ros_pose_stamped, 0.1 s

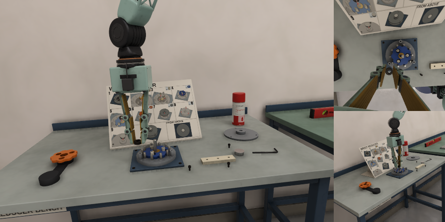R 606 -449 115, 1 0 -100, -98 21 -1, 26. Base. Camera 548 222 367, -7 -97 -25, -99 9 -6
pose: {position: {x: 0.6059, y: -0.4491, z: 0.1154}, orientation: {x: -0.630, y: 0.776, z: 0.000, w: 0.004}}
gripper: {position: 0.0265}
base: {forward: 0.0000, left: 0.0000, turn_left: 0.000}

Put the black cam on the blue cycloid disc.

pose: {position: {x: 0.5844, y: -0.4699, z: 0.1216}, orientation: {x: -0.723, y: 0.691, z: 0.000, w: -0.002}}
gripper: {position: 0.0000}
base: {forward: -0.0002, left: 0.0000, turn_left: 0.000}
